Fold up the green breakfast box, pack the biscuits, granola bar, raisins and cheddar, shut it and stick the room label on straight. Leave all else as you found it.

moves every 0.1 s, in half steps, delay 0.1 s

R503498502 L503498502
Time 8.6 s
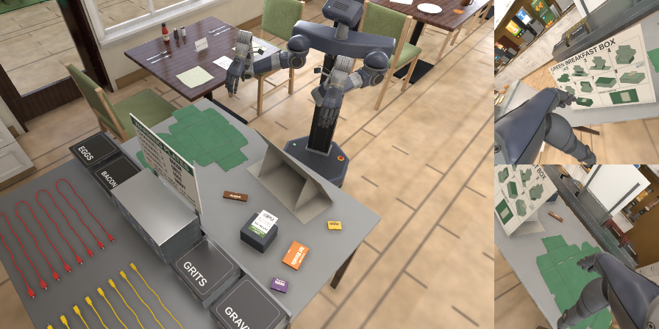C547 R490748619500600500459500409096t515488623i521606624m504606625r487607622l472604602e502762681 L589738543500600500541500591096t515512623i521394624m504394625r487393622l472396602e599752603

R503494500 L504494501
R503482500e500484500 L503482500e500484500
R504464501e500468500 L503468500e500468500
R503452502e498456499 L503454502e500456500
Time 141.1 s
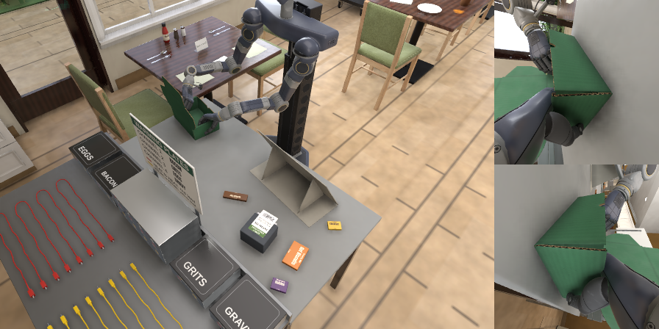C547 R405803636440566455555493417025t515527624i521567625m504567625r487568622l473570609e479780721 L443805591449576459565503424006t514462623i521442624m504440624r487438621l472438609e546784629

Lt502498499i500499500m501500500
Lt502499500
Lt502499500i500499500m500499500
Lt502497499m499500500r501500500
L501528496495502503500t502492497i500503499m500502499
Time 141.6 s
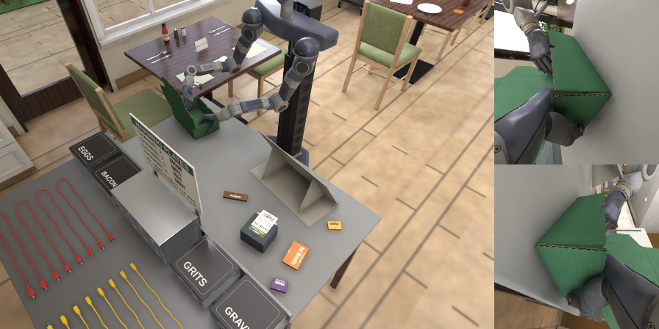C547 R404803636440566455555493417025t515527624i521567625m504567625r487568622l473570609e480780721 L443805592449576460565503424008t514464623i521441624m504439625r487438621l472438609e546784629

L498518496498506506500t503483494i499507498m500504499r501501500
L497512495501510508500t504474488i499512495m500506497r500502499l500501500
L497508495503512512500t505470485i499513494m500507497r500503499
L499510494504514514500t504469484i499513495l500501500
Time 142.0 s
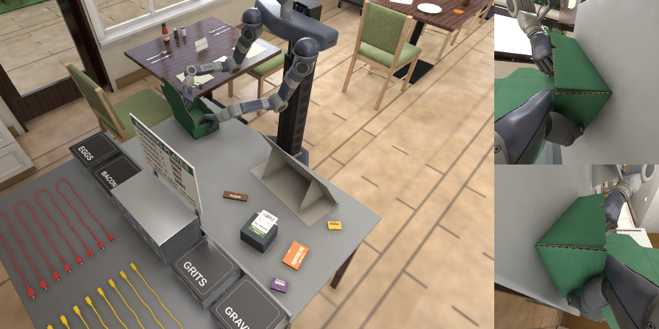C547 R404803636440566455555493417025t515527624i521567625m504567625r487568622l473570609e480780721 L442805591447576463562506422005t515463623i521444623m504442624r488439620l472439609e545784628

L502516494504512511500t504468484i500511496l501502500
L502526494t503470486i500509497m500504499
L502534494501508508500t502473487i500507497m500502499
L502540494t502477490i499506497r500500501l500501500
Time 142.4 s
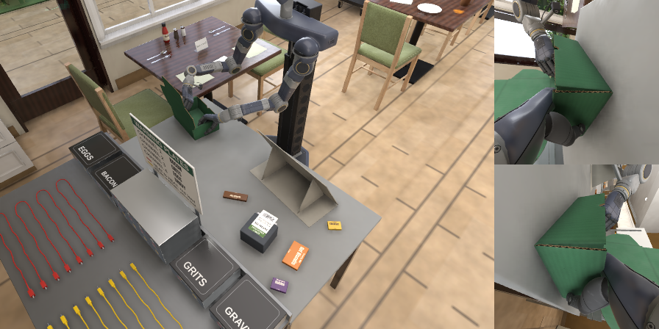C547 R404803636440566455555493417025t515527624i521567625m504567625r487568622l473570609e480780721 L442804592444575466561509421004t516464624i521445623m504443624r488441620l473440609e545784627

L502542494t501483494i500503499m500501500r500499501
L502542494t501486495i500501499m501500500
L502542494t501488496i500501500
Lt501489497i500499500m500499500
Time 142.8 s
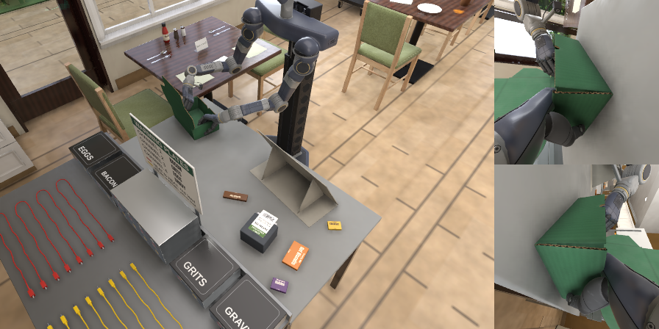C547 R405803636440566455555493417025t515527624i521567625m504567625r487568622l473570609e480780721 L442805592444576467561510421006t515465624i521445623m504443624r488440621l472440609e545783627

Lt502488496i500501500
Lt502486495m500501500
Lt502484495i500502499r500501500
Li500503499
L502538494497510508500
L501530493497512508500
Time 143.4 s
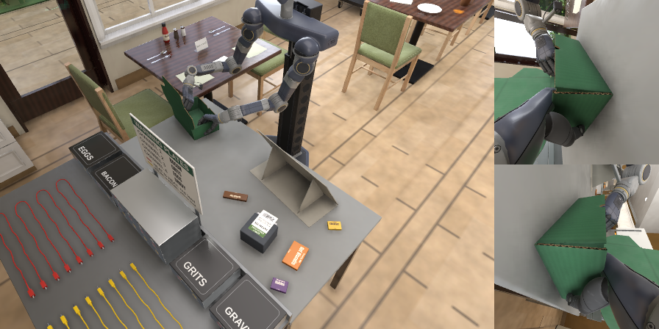C547 R405803636440566455555493417025t515527624i521567625m504567625r487568622l473570609e480781721 L442805591444576467560510421006t514465624i521445623m505443624r488440621l472440609e544783627

L498522493497512508500t501490497i500501500
L497512495497508508500t500498500i500500499l500499500
L497506498495506506500t499501500i500499500m500499500r500499500
L494500501496502505500t499502500i500497500m500497500r500497500l500497500
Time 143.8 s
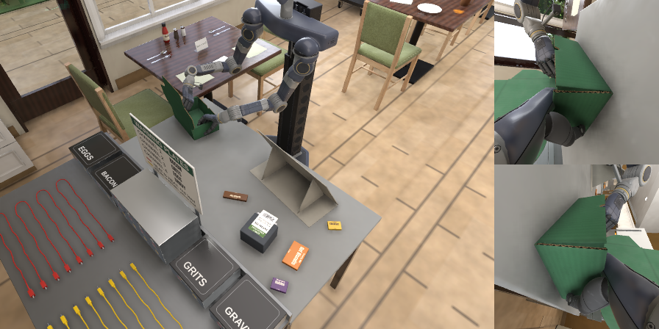C547 R405803636440566455555493417025t515527624i521567625m504567625r487568622l473570609e480781721 L442804591444576468558509419007t515466624i521445623m505443624r488441621l472440609e543783627

L495496503496498502500t499503499i500496500m500495500r500495500l500496500
L495494503494498501500t499504499i500495500m500495500r500495500l500494500
L496494505494498501500t500504500i500494501m500495501r500496500l500493500
L499498502497498500500t500504500i500494502m500496501r500497500
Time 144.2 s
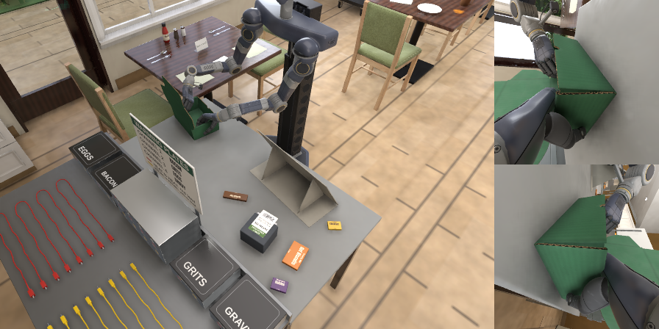C547 R405803636440566455555493417025t515526625i521567625m504567625r487568622l473570609e480781721 L441803592444575464559506420016t514470624i521441623m505438624r488436621l472435609e544783627

Lt501502500m500497501
Rt499501499 L500502500i500497501
Lr500499501
R497510500498500503500t499500499i500501500m500501500r500501500l500501500 L497494498i500498500m499498500r500498501l500499500
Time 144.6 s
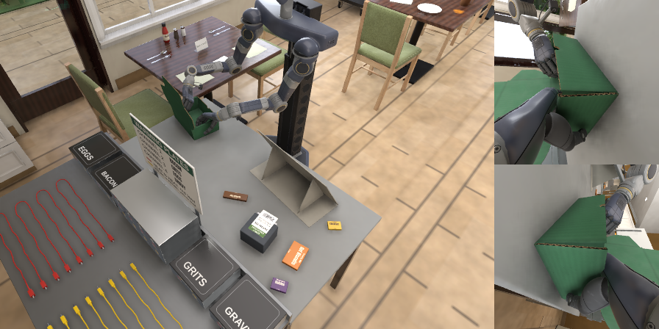C547 R405803636440566455555493417025t515526624i521567625m504567625r487568622l473570609e480781721 L441802592444574463560505420024t515473624i521434625m505434625r488433621l472430609e544783627

R498488503501502498500 L493476489499498502500
R499462507505504494500t501500500i500499500r500499500l500499500 L492458484i500501500m499500500r500502500l500501500e473488504
R504438508506506489500t501507499i500496499m500498500r500498500 L495446483502498501500t500494499i500504499m500502500l500502500e463482504
R510430513510506485500t501499501i500499500m500499500 L502440488507498495500t500496500i500505500m500504500r500506500l500505500
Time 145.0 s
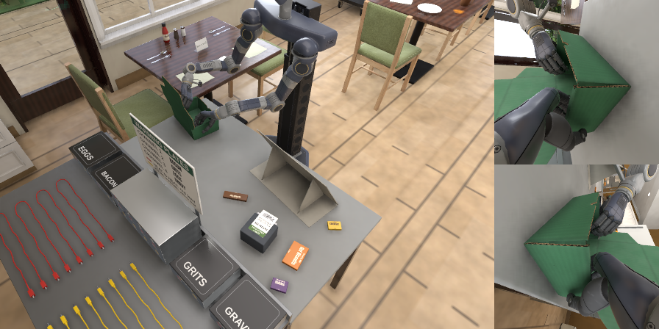C547 R404798637442570459553494415025t515527624i521567625m504568625r487568622l473570609e478780722 L439796589444574462561505421025t515473624i521434625m503433625r488433622l472430609e541782628

R513434513515504478500t500502501i500497500m500496500r500495500l500495500e444460519 L511442496511500483500m500505500l500505500
R510446516517502475500t500501501m500496500e438452517 L517450498515500478500t500499501
R502464520516500477500t500504500i500496500m500496500 L520466491516500477500t500498500m501500500
R499480520512500482500t501510497i500495499m500498499 L519482489512500482500t501488497i500507498m501503499
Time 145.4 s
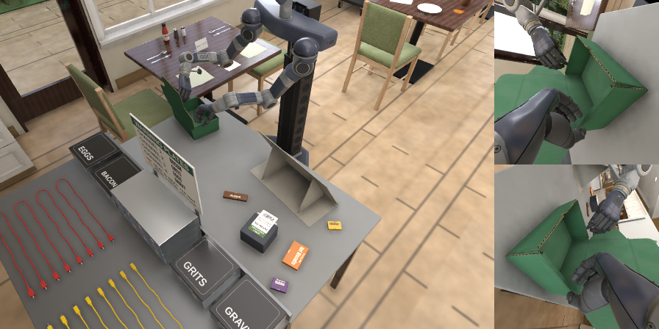C547 R406785642454584470549496413017t515530624i521563625m504563625r487562622l473565609e465770726 L442785588455584470562505421016t515469624i521438625m504438625r488438622l472436609e528775626

R501492511506500489500t500501500i500500501m500499500 L512494492t500499500i500501500m501500500
Rt500504499i500499500m500499500 L507498498t500495498i500503499m500502499
Rt501511496i500494498m500497499 L504500501500500500500t499505502i500497501m499499501
Rt500499500i500498499m500500501 L502500501
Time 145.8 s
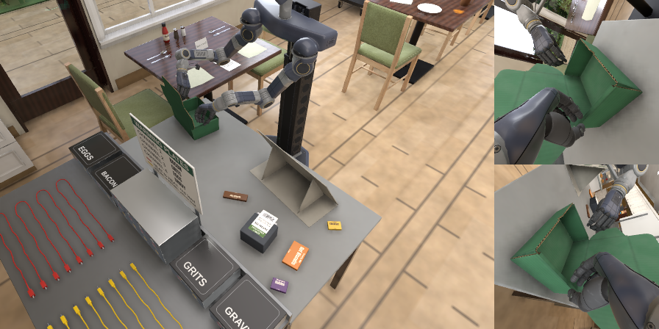C547 R406784643459587472549495413011t516535623i521561625m504562625r487562622l473565609e463768727 L443784587458586472562504422008t515463623i521441624m504439624r488438622l472436609e527774625

R500502500t499494502i500502501m500501501 L500504503
R499510502502498501500 L499510507
R498516503 L498516512
R499518502 L499516507
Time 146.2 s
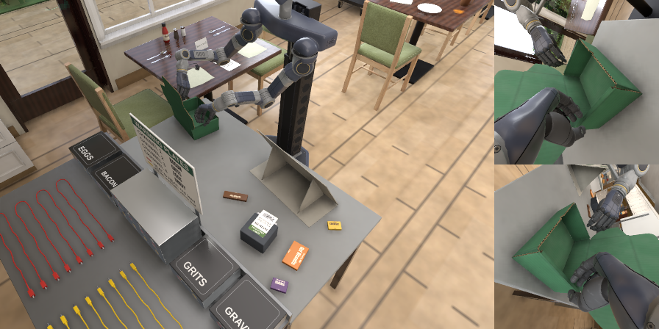C547 R405786643459587472550496413014t515533624i521561625m504562625r487562622l473565609e463768727 L443785588459587472562504422014t515468625i521439625m504438626r488438622l472436609e527774626

R503516500 L502516501
R503520500 L504518498
R500526500 L501520498
R499532502i501503501 L501522498501500498500
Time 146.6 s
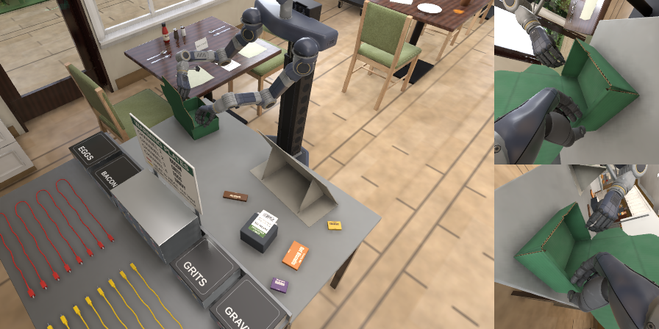C547 R406787643458586471550495414013t515532624i520559624m504562625r487562622l473565609e464769726 L443789589458586472562505422015t515468625i521437626m504438626r488438622l472436609e529775626

R499536502 L501520496
R498536503i502505502 L501514496
Li500503499m501501500
Ri502506503
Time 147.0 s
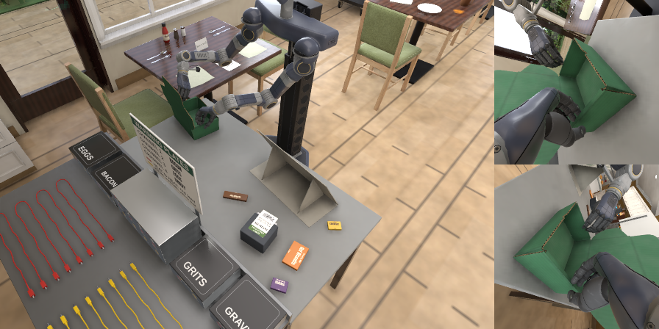C547 R406787643457585470550494414013t515532624i519559624m504562625r487562622l473565609e465769726 L443791590458586473562505421016t515468625i521436626m503437626r488438622l472436609e530776626

R498536503i502507503 Li500504499m501503499
hold
Ri503507503 Lm500504499
Ri504508503 L499502494i500504499
L499488494
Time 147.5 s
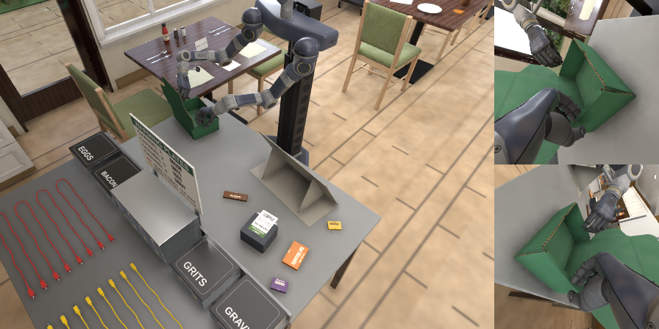C547 R406787643458585469550494414013t515532624i519559624m504562625r487562622l473565609e465770726 L443791590458587473562505421016t515468625i521437625m504437626r488438622l472436609e530776626

R497538500i504508503 L499476494m501504499
Ri504509503 L499470494i499505499
Ri505510503 L502476491
L503488492i500501500m499499500e492494504
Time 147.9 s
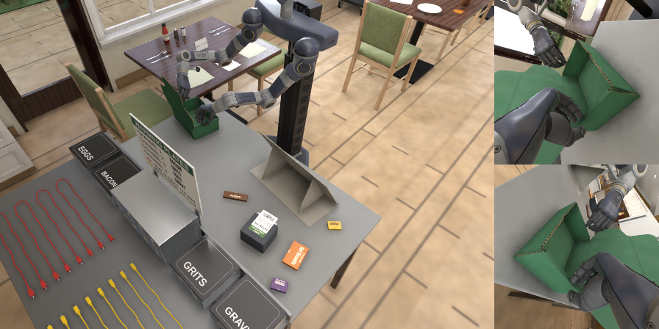C547 R406787643457585469550494414013t515532624i520559625m504562625r487562622l473565609e465770726 L443786589459587472562505422012t515468625i521441625m505440625r488438622l472436609e528775626

Ri505511503 L502498491i500498501m499498501
L500508497i500497501
Ri505512504 L498514499m500499500
L497516500
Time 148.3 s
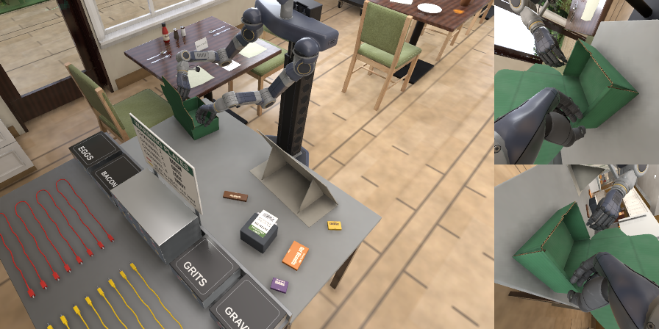C547 R405787643457585469550494413013t515532624i521559624m504562625r487562622l473565609e465770726 L444786588459587472562505422014t515468625i521439626m504439626r488438622l472436609e527774626

Ri505513504 L497516500
L498522499i501498500
Ri504513503 L498528496
L498532496i501496501
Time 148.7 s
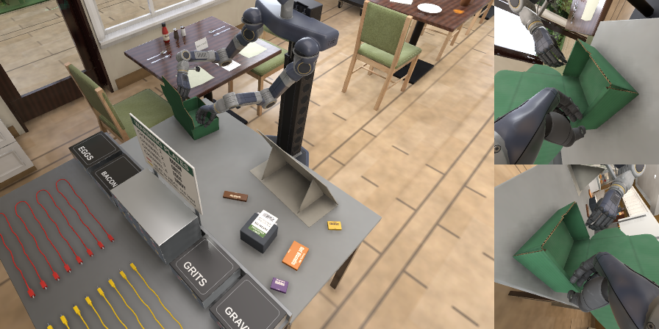C547 R405787644457585469549494413014t515532624i521560626m504562625r487562622l473565609e465769726 L444787588457586473562506422013t515468625i520441624m504439625r488438622l472436609e528775626

Ri504513502 L501536496i502495502
L501536496
Li502493503
hold
Li503491504
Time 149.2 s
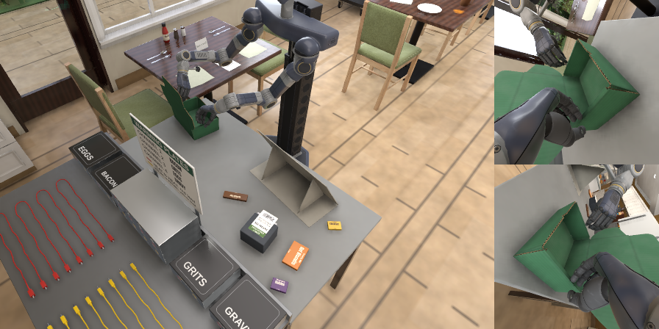C547 R405787644457585469549494413015t515532624i521562625m504562625r487562622l473565609e465770726 L444787588456585473562507422012t515468625i520442624m504439625r488438622l472436609e529775626

Li503490504
hold
R500538497i505511503 L499534494i504489503
R500534497 L499522494i504489503
R500528497 L498510496i504489503
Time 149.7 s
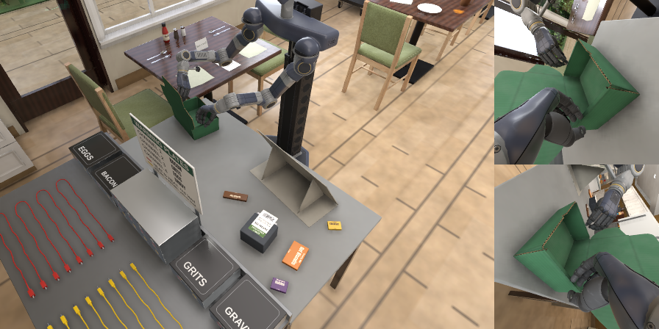C547 R405787644457585469549494413015t515532624i521562625m504562625r487562622l473565609e465770726 L444787588456586473562507422013t515468625i521441625m504439625r488438622l472436609e529775626

R501524496i505510502 L497502500i503489503
R502522497 L498498503
R503522500506498499500 L496498505
L498502503i499498500
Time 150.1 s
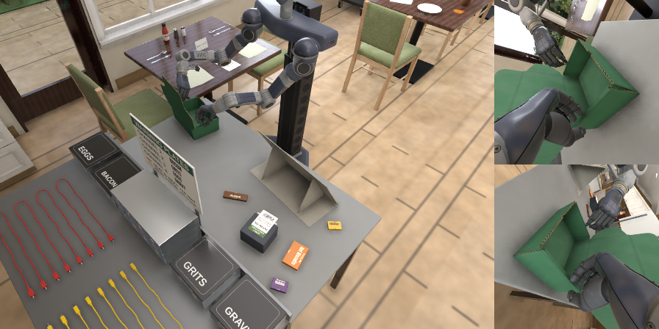C547 R405786643458586470550494413015t515532624i522562625m504562625r487562622l473565609e464769726 L443786588459587473562505422018t515468625i524430628m504439625r488438622l472436609e527775625

Ri503510502 L499508502i497507498
L502514501i497508498
Ri502509502 L501516498
Ri502508502 L501516498i500503499
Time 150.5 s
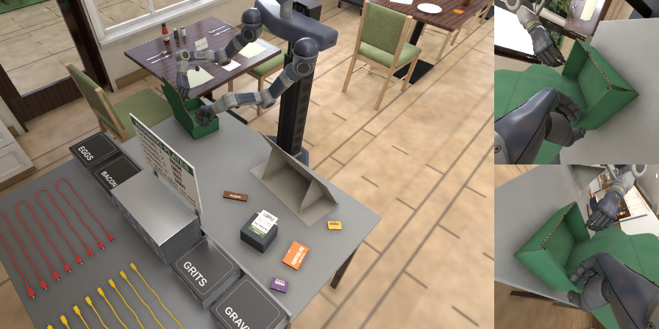C547 R405786644458586470550495413015t515532624i522563625m504562625r487562622l473565609e464769726 L443788589459587473562505422015t515468625i521436626m504439625r488438622l472436609e528775626

R504522498i502508502 L502520497i500504499
Ri502507502 L502520497
Ri501507502 L504516495i500505499
hold
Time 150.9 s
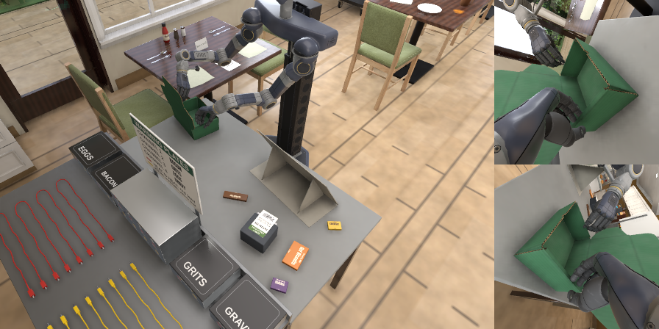C547 R405787644458586470550495413015t515532624i522563626m504562625r487562622l473565609e464769726 L443789589458586473562505421015t515468625i521436626m504439624r488438622l472436609e529776626

Ri501506502 L505516494i500505498m500499502
Li500506498
Ri502506502 Lm501498502
Lm501498503
R502516497i502506502 L503510492m501497503
R502504497 L504494495i500506498e491492505
R503492492502504497500i502505501 L502484497t500504500i500502499m501492503r500496500l500496500
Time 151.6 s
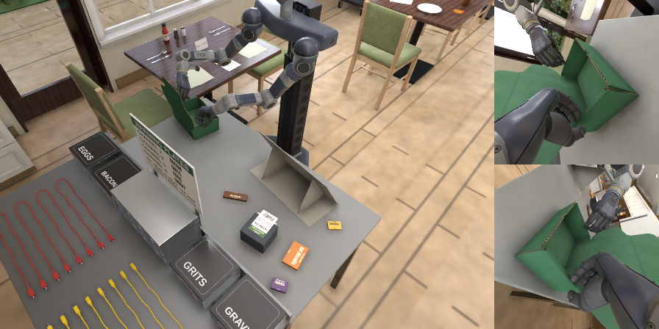C547 R405786644458586471550495414015t515532624i521563626m504562625r487562622l473565609e464769726 L443789589458586473562505421015t515468625i521437626m504440625r488438622l472436609e529775626

R511476483499514492500 L498482499498500503500m500493501
R520466475496528486500i500500499 L499490504494500508500t500505500i500495501m499496499r500496500l500496500
R525472472492538481500i499496499e508508493 L498504509491500511500i500494501m499500498
R524486470492544478500i499495499e515514491 L498518509491500511500
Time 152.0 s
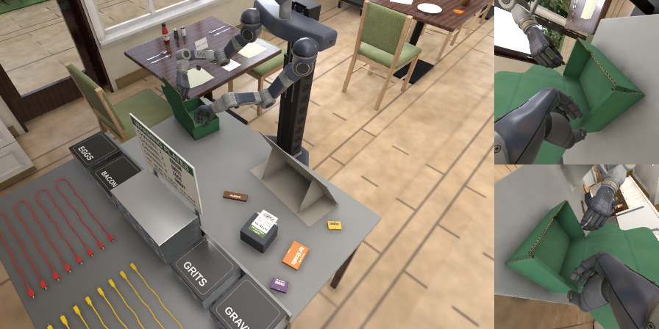C547 R407783640461588474540491409017t515532624i523567627m504562625r487562622l473565609e464769725 L442787589456585471562505422021t514472625i521438625m504432627r488434622l472432609e529775627

R521498471492548478500i499496499e520522485 L499526507491500511500
R521506468491548480500e523526480 L501528506493502509500
R519508467491548480500 L502528504494502508500
R519514469491548480500 L503526505497502508500
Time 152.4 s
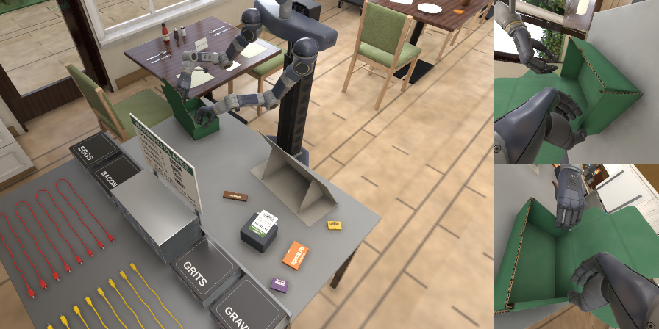C547 R411782634468593481504481402015t515532624i521562626m504562625r487562622l473565609e467773722 L441791591450580466561504421025t514473625i521434625m504433625r488433622l472431609e535779628

R517530472491548480500 L505526504498500506500
R516546474492546481500 L503526502496500505500
R513562477495544483500 L504524501496500505500
R509568482498538486500 L504520501498500503500
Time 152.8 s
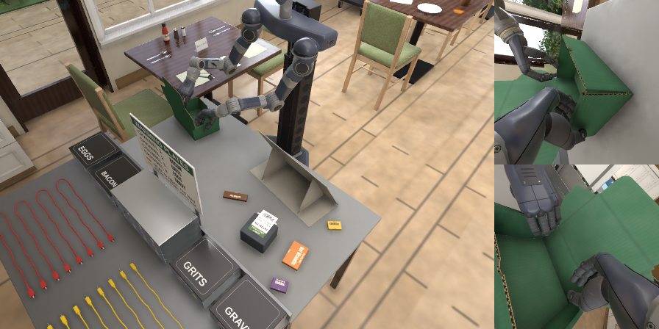C547 R415788628477596485466477409015t515532624i521562625m504562625r487562622l473565609e475779716 L441797591446576464560505420025t514473625i521434625m504433625r488433622l472431609e541782628

R507560488499530489500 L503516500
R503542492499520494500 L502512501499500502500
R502520497500510497500
hold
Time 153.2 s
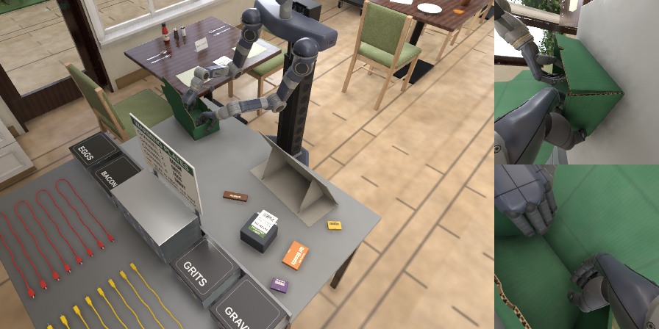C547 R416802625482598489444481420015t515532624i521562625m504562625r487562622l473565609e482784711 L441801591445575463560504420025t514473625i521434625m504433625r488433622l472431609e544783628

hold
hold
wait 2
L506498499
hold
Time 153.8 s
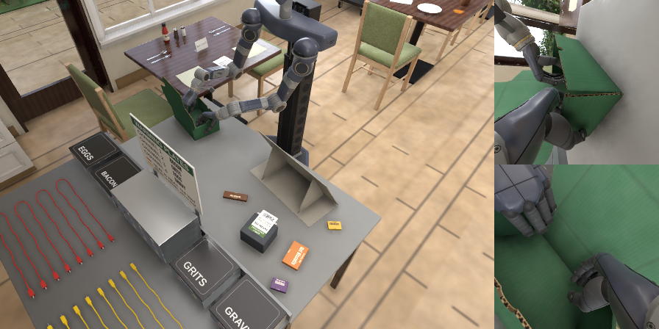C547 R416802625483598488443480420015t515532624i521562625m504562625r487562622l473565609e482784711 L441801591445575463560505420025t514473625i521434625m504433625r488433622l472431609e544783628

hold
hold
L508500493t501493500i500505500m500505500r500506500l500505500
L513502490
L510502490500498500500t500494500i500505500m500505500r500506500l500505500
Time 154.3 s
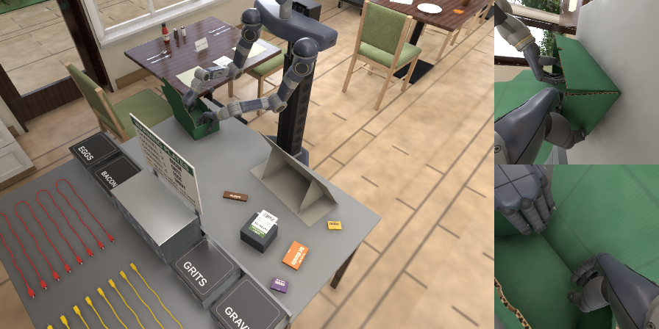C547 R416802625483598488443480420015t515532624i521562625m504562625r487562622l473565609e482784711 L442801590445575462560505421019t515470625i521436626m504436625r488436622l472434609e544783628

Lt500495500i500506500m500505500r500506500l500506500
Lt500495500i500505500m500505500r500501499l500505500
L502500501t500495500i500506500m500505500l500506500
Lt500500499i500506500l500506500
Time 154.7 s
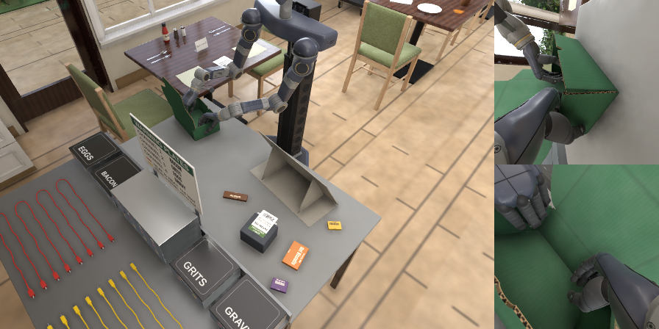C547 R416802625483598488443480420015t515532624i521562625m504562625r487562622l473565609e482784711 L443801590446575462561504421008t515465625i521443626m504442626r488440621l472441610e545784627

Lt501492498i499504499m500502499l501501500
Lt502477491i499509495m501505497r500501500l501502499
Lt504464484i499514493m501508496r500503499l501503499
Lt505463481i499517492m501509496l501503499
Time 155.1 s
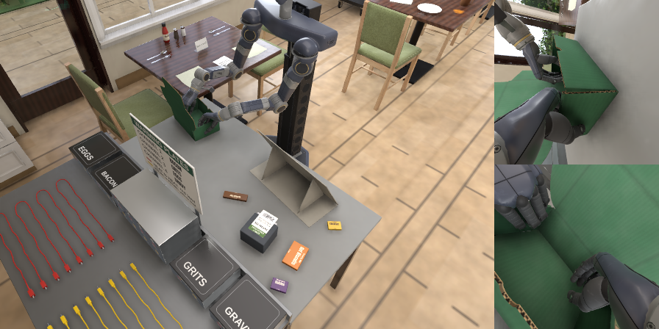C547 R416802625483598488444480420015t515532624i521562625m504562625r487562622l473565609e482784711 L443801590446575462561504421004t515463624i521444625m504443625r488440621l472442610e545784627

Li498519491m500510495r500503499
Lt504466483l501503499
hold
Lt501466482
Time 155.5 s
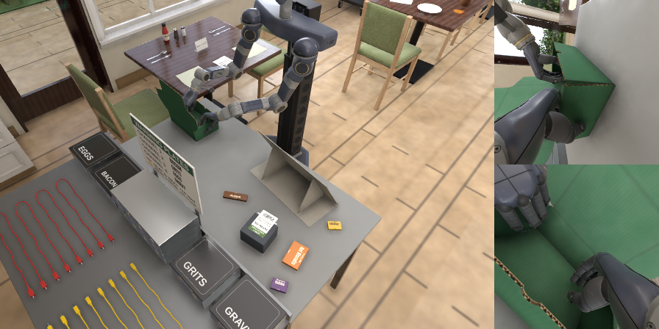C547 R416802625482598488444480420015t515532624i521562625m504562625r487562622l473565609e482784711 L443801590445575462561505421003t518462624i528445625m504444625r488443620l473443609e545784627

hold
Li491520491
L503506500
L503510500
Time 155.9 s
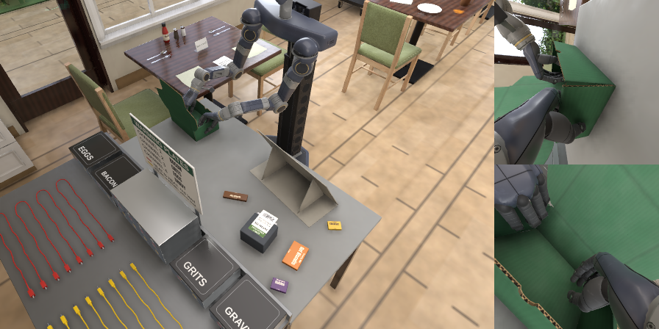C547 R416802625482598488444480420015t515532624i521562625m504562625r487562622l473565609e482784711 L443801590446575462561504421003t517462624i523444626m504443625r488443620l473443609e545784627

L503512500i498522489r500502500l502502499
L503514500
L503518500
L503522500r501503499
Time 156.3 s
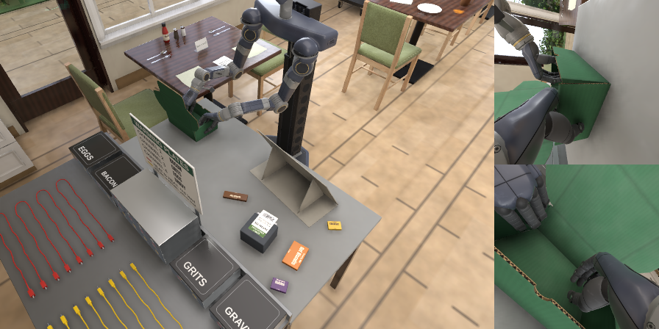C547 R417801626482598488444480420015t515532624i521562625m504562625r487562622l473565609e482784711 L443802590445574462561505421003t515461624i522443626m503443625r487443621l472443609e546784627

L503526500
L503530500t505466482i498520491m501509496l501501500
hold
hold
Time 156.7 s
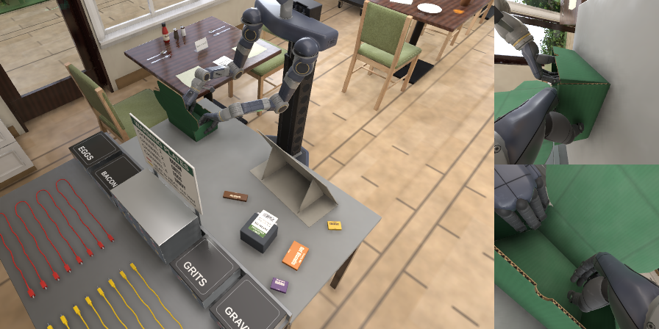C547 R417801625482598488444480420015t515532624i521562625m504562625r487562622l473565609e482783711 L443802590444573461562506421003t514461624i522443626m503443625r488443621l472443609e546784627

hold
R492506488501492498500 L503514500t502482493i498510496m501505498r500501500l501501500
R485512478501484498500 L503500500t499500500i499500500m500501500r500501500l499500500e492496507
R483512473502480497500 L501496498504498501500t500502500i500499500m500499500r500499500l500498500
R487510474502480497500 L501494498508496509500t500503500i501498500m500497500r500497500l500497500
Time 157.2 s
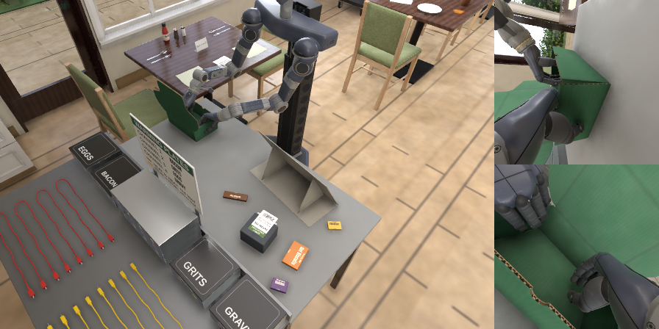C547 R415803623484598488448481417015t515532624i521562625m504562625r487562622l473565609e478782711 L443802590445575462561505421004t514462624i522442626m504443625r488443621l472443610e545784628

R492508478501484498500 L504490498510494510500t500503500i501497500m500496500r500495500l500495500
R495508483500488500500 L504490498510494510500t500507500i500493500m500493500r500493500l500493500
R497512490500494500500 L503492500508494509500i499495500m500495500l500493500
R498516499e495496503 L502496501505496507500r500498500l501496500
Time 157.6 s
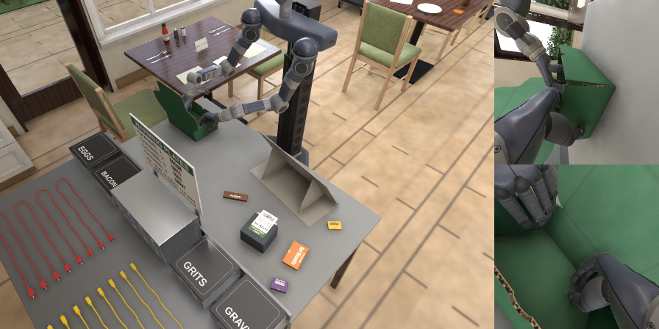C547 R412805618487598488459484410015t515532624i521562625m504562625r487562622l473565609e471778710 L443800590442573465564514424014t514467624i523438626m503438625r488437621l471437610e547784628

R502516501 L502506501
R502516501 L501516498t501500500
R502518501 L501522498r499500500
L498522499
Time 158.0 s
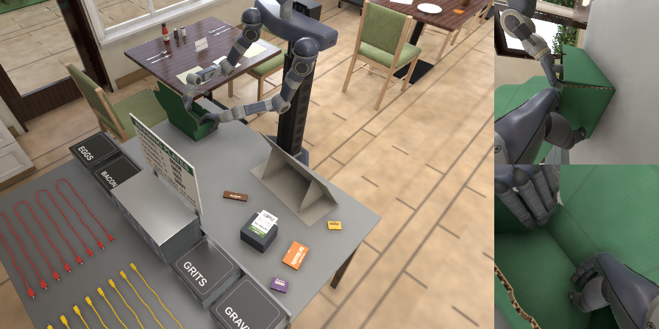C547 R412807618487598488459483410013t515533624i521562625m504562625r487562622l473565609e470778710 L443801590441572465565517426021t515471624i522435626m503435625r488435621l472433610e549785628

Rt500498501 L500522500
R501516498 L501528498
Rt500497502 L501532496498500499500
Rt500496502 L501534496
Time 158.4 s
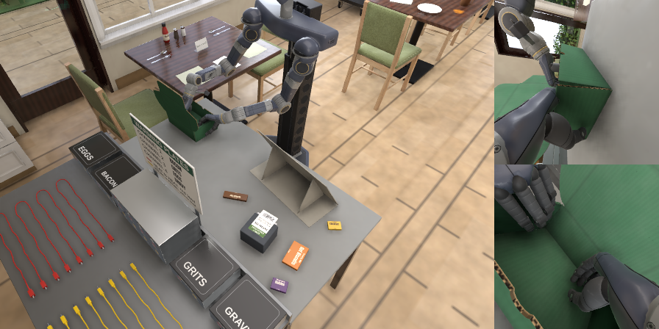C547 R412807618487598488459483410012t515534624i521562625m504562625r487562622l473565609e470777710 L443803590440573466565519426021t515471624i522435626m503435625r487435621l472433610e549785627

hold
Rt501495501
hold
Rt501494501
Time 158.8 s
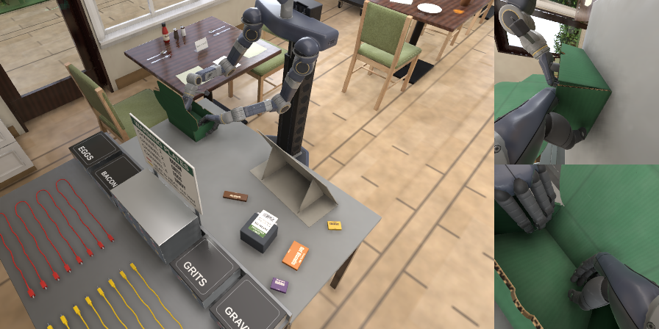C547 R412807618487598488459483410012t515534624i521562625m504562625r487562622l473565609e470778710 L443803590441574468566520427021t515471624i522435626m503435625r487435621l472433610e549785627

Lt500496500i499504499m501504500r500503500l500504500
Rt501494501 L501532493t500496499m501502499r500504500
Rt501493501 L500536490t501487497i499509498m500504499r500506500l500506500
L502536488t500497500i500504500m500505500l500505500
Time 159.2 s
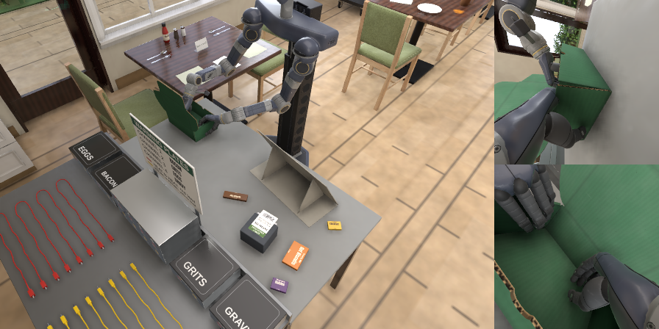C547 R412807618487598487459483410013t515534624i521562625m504562625r487562622l473565609e470778710 L443804590442574468566520427015t515468624i521438625m504437625r487438621l472436610e549785627

L503538490490502503500t500504501i500503501m500504501r500503500l500501500
Lt500503501i501499501m500501501r501500500l501502499
Rt501492502 Lt501488496i500505498m500501499r501502499l501503499
Lt503472490i499513495m500506497r501504499
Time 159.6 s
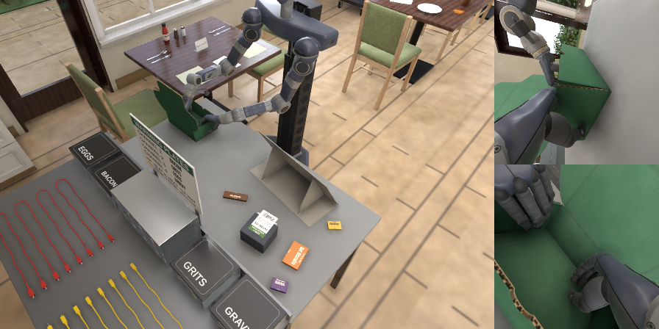C547 R412807618487598487459483410013t515534623i521562625m504562625r487562622l473565609e470778710 L443804590441574468565520427011t515468624i521442625m504441626r487440622l472438610e549785627

Lt503470487i499514494m500507496
Rt501491503 Lt503474488
L500538490t503476489i500512495m500506497
L500538490492502504500t503474488i499513494r500504498
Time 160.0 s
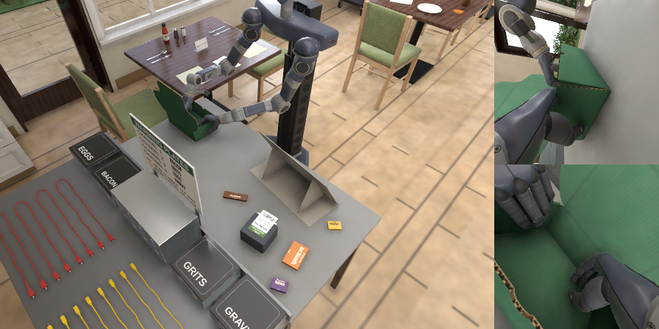C547 R412807618486598487459483410013t515533624i521562625m504562625r487562622l473565609e470778710 L443804590442575468565519427004t515463623i521445625m504442624r488441622l472438610e548785627

L502532491t504469485i499516493m501508497r500505498
Rt501490502 L502526491t504468484
L501518493m501508496
L501512493
Rt501490501 L501506493
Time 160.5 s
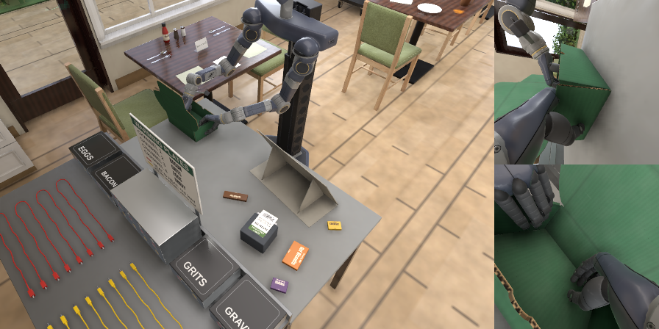C547 R412806618487598487459483410014t515533625i521562625m504562625r487562622l473565609e470778710 L443804590442575468565518426004t515463623i521445625m504443625r487441622l472438610e548785627

L501502493
hold
hold
Rt500491502
hold
